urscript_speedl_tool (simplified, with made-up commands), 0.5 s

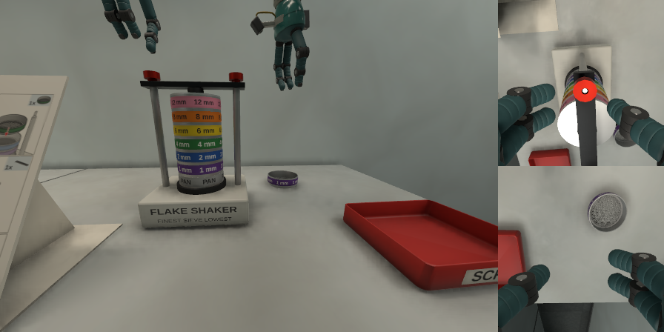R 103 -99 444, 14 98 12, -21 -9 97, 50, tips 0 -36 146, 12 31 147, -12 31 147. L -204 -158 364, 2 100 1, 5 -1 100, 44, tips 0 31 146, 12 -30 146, -12 -30 146. Base. Head -16 14. Camera 201, 0 25 97, 100 0 0

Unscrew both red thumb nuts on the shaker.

right: speedl(in_tool([0.105, -0.048, -0.105, 0.29, 0.11, 1.65]), a=5)
right: rq_move(169)
right: set_thumb([0.000, 0.008, 0.000])
right: set_index([0.000, -0.001, 0.000])
right: set_middle([0.000, 0.001, 0.001])
left: speedl(in_tool([0.000, 0.000, 0.000, 0.00, 0.00, 0.00]), a=5)
left: rq_move(165)
left: set_thumb([0.000, 0.000, 0.000])
left: set_index([0.000, 0.000, 0.000])
left: set_middle([0.000, 0.000, 0.000])
set_base([0.000, 0.000, 0.000])
set_head([0.00, 0.00])
